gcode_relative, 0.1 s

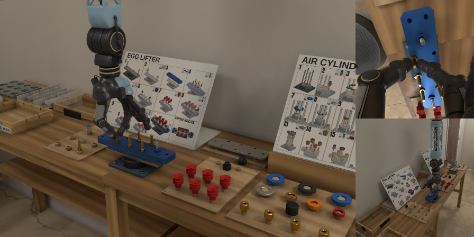R 587 51 897, 4 -2 -100, 95 -31 5, 3, tips 0 -15 175, 30 107 171, 0 12 178, -30 95 176. Base. Camera -279 -722 1381, 79 50 -36, 53 -85 -1

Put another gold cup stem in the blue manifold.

G91 G1 X0.0 Y0.0 Z-1.4 A0.0 B0.0 C0.0 S0.0
